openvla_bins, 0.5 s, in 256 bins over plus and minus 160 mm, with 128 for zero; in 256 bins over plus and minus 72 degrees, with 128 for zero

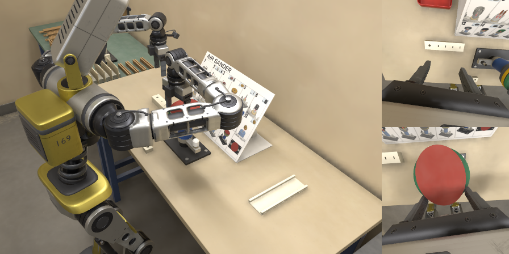R -49 -63 1273, -1 79 61, 68 45 -58, 89. L -131 -248 1473, -1 79 61, 40 56 -72, 70. Base. Camera 934, 0 -79 -62

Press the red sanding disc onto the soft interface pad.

128 130 130 128 128 128 255 128 128 128 128 128 128 162 128 128 128
